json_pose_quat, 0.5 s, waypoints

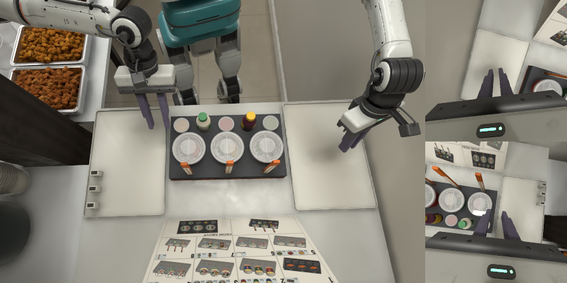R 486 -245 205, 39 -11 -91, -28 -96 0, 32. L 694 240 167, 26 4 -97, 15 -99 0, 16. Camera 762 -165 807, -29 7 -96, 30 95 -2
{"right": {"position": [0.486, -0.245, 0.205], "rotation": [0.028, 0.969, -0.137, 0.205], "gripper": 0.032}, "left": {"position": [0.694, 0.240, 0.167], "rotation": [0.009, -0.988, -0.076, -0.131], "gripper": 0.016}}

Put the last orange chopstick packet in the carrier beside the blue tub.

{"right": {"position": [0.453, -0.266, 0.226], "rotation": [0.033, 0.966, -0.137, 0.216], "gripper": 0.060}, "left": {"rotation": [0.010, -0.988, -0.076, -0.131]}}
